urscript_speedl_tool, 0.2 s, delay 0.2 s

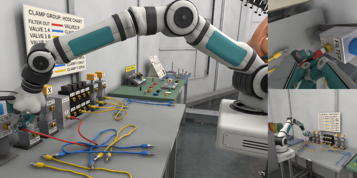R -369 260 607, -45 88 15, 4 -15 99, 15, tips 0 -10 147, -20 7 93, 15 22 147, -7 7 147, 12 4 124. Base. Camera 393, 0 22 98, 100 -1 0

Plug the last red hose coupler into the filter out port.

speedl(in_tool([0.012, 0.005, 0.004, 0.00, 0.00, 0.00]), a=5)
rq_move(230)
set_thumb([0.000, 0.000, 0.000])
set_index([0.000, 0.000, 0.000])
set_middle([0.000, 0.000, 0.000])
set_ring([0.000, 0.000, 0.000])
set_little([0.000, 0.000, 0.000])
set_base([0.000, 0.000, 0.00])
